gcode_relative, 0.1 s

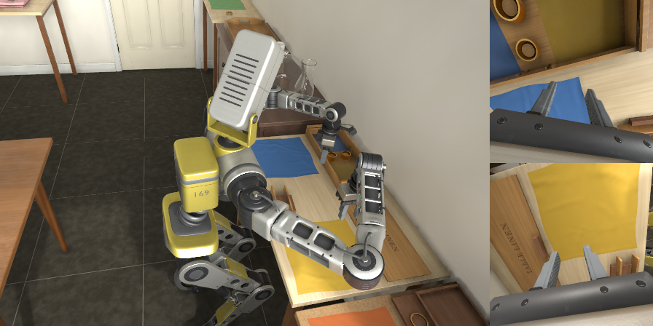R 367 -226 144, 0 0 -100, -100 10 0, 40. L 469 120 83, 1 0 -100, -54 -84 -1, 49. Base. Camera -198 -786 936, 26 71 -65, 95 -29 6

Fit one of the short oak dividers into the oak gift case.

T2 G91 G1 X-12.3 Y-8.5 Z-0.8 A-0.4 B0.2 C-4.1 S49.3
